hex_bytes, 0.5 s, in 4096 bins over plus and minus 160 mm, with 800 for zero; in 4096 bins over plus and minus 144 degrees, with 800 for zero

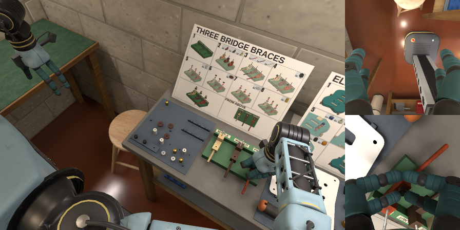R 289 663 258, -1 100 -1, -98 -1 -19, 0, tips 19 -7 109, 19 7 109, -19 10 110, -19 -10 110. L -392 506 500, 0 100 0, 86 0 -52, 112, tips 19 66 131, 19 -66 131, -19 -66 131, -19 66 131. Base. Camera 1553, 2 81 59, 100 -2 0

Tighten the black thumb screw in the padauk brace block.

7A18C58087FF7FEAFFFFF8007EA7E88007FF7DC8007B17D680084C7D5800800800800800800000800800800800800800800800800800800800800800800
